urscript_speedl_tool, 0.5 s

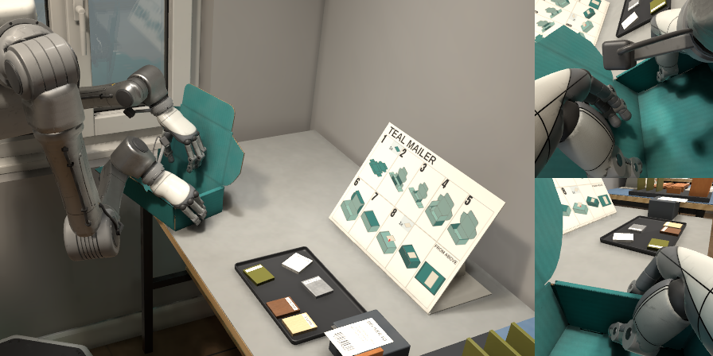R -94 1003 1560, 49 82 29, 63 -11 -76, 4, tips 15 31 133, 22 51 134, 7 52 133, -11 58 130. L -161 934 1690, 4 99 12, -88 -2 47, 49, tips 13 -18 134, 25 -83 136, 7 -83 135, -11 -81 131. Base. Camera 1775, 4 50 87, 100 -8 0

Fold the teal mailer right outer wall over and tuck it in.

speedl(in_tool([0.008, 0.005, -0.009, 0.72, -0.13, 0.43]), a=5) # right
rq_move(255) # right
set_thumb([0.000, 0.003, -0.002]) # right
set_index([0.000, 0.000, 0.000]) # right
set_middle([0.000, 0.000, -0.002]) # right
set_ring([0.000, -0.003, -0.001]) # right
speedl(in_tool([0.001, -0.005, 0.001, 0.01, -0.01, 0.02]), a=5) # left
rq_move(191) # left
set_thumb([0.003, -0.011, 0.000]) # left
set_index([0.000, 0.013, -0.002]) # left
set_middle([0.000, 0.013, 0.000]) # left
set_ring([0.000, 0.007, 0.000]) # left
set_base([0.000, 0.000, 0.000])
